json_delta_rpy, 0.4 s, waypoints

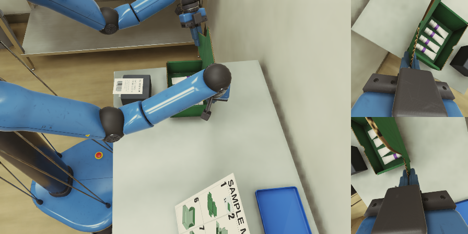R 656 -28 1048, 9 35 -93, 97 -23 1, 7. L 655 266 1025, 23 -54 -81, -93 -38 0, 6. Base. Camera 482 -560 1827, 5 51 -86, 100 -9 0

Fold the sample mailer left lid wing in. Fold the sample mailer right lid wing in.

{"right": {"position": {"x": -11.8, "y": 3.8, "z": -1.7}, "rotation": {"roll": -0.1, "pitch": 0.1, "yaw": -16.7}, "grip": 0.00}, "left": {"position": {"x": -10.5, "y": -5.3, "z": 0.3}, "rotation": {"roll": -0.1, "pitch": 0.1, "yaw": 13.7}, "grip": 0.00}, "base": {"forward": -0.1, "left": 0.0, "turn_left": 0.0}}
